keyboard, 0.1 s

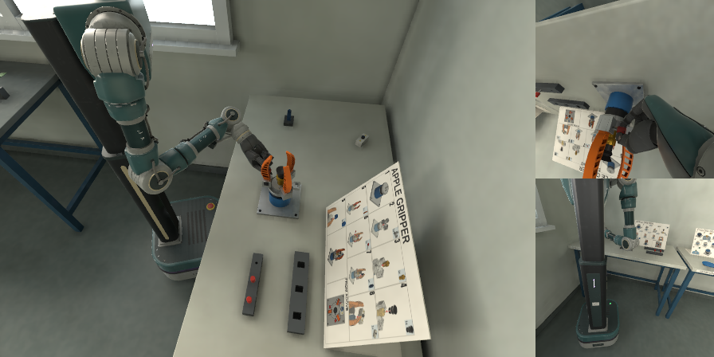R -4 748 611, 58 -16 -80, 26 97 0, 2, tips 15 35 125, 16 59 126, 7 45 65, -10 42 58, -22 41 53. Base. Camera 1653, -1 79 61, 100 1 0

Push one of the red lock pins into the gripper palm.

> a1 r1 s2 x1
